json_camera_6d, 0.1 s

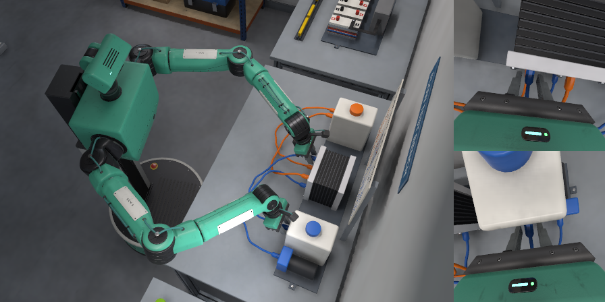R 213 278 1477, 41 59 69, -41 80 -43, 32. L 341 24 1613, 41 58 70, -41 80 -43, 32. Base. Camera 1564, -7 -50 -86
{"right": {"position": [0.213, 0.278, 1.477], "rotation": [0.812, 0.108, -0.574, -0.413, 0.801, -0.434], "gripper": 0.032}, "left": {"position": [0.341, 0.024, 1.613], "rotation": [0.814, 0.110, -0.571, -0.410, 0.804, -0.430], "gripper": 0.032}, "base": [0.000, 0.000, 0.000]}

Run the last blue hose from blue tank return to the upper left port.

{"right": {"position": [0.212, 0.276, 1.475], "rotation": [0.812, 0.109, -0.573, -0.414, 0.800, -0.434], "gripper": 0.032}, "left": {"position": [0.339, 0.022, 1.611], "rotation": [0.814, 0.110, -0.570, -0.410, 0.804, -0.431], "gripper": 0.032}, "base": [0.000, 0.000, 0.000]}
